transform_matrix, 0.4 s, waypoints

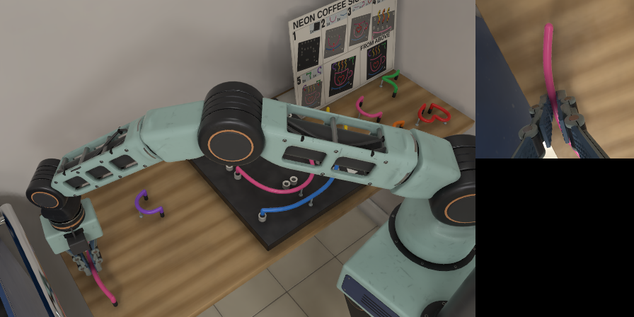R 521 444 807, 0 0 -100, -28 -96 0, 9. Base. Camera -51 547 1695, 48 -46 -75, -69 -72 0
matrix: 0.959 -0.284 0.005 0.521 -0.284 -0.959 0.000 0.444 0.005 -0.002 -1.000 0.807; gripper: 0.009
base: 0.000 0.000 0.000

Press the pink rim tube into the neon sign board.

matrix: 0.983 -0.185 0.008 0.518 -0.185 -0.983 0.003 0.416 0.007 -0.004 -1.000 0.862; gripper: 0.006
